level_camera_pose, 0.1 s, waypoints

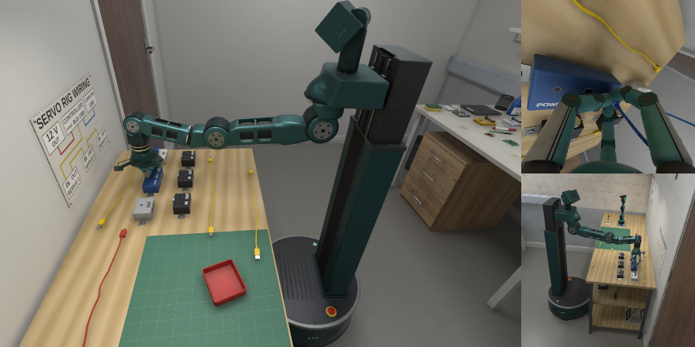R -396 648 921, -8 82 56, -9 -57 82, 1, tips 0 -1 145, 10 6 150, -11 7 150. Base. Camera 701, 3 57 82, 100 -6 0
R401662480492582556491443582001t500500500i500500500m500500500 B500500500

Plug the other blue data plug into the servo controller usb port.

R401666481493583556490444582027t500507496i462483463m539483464
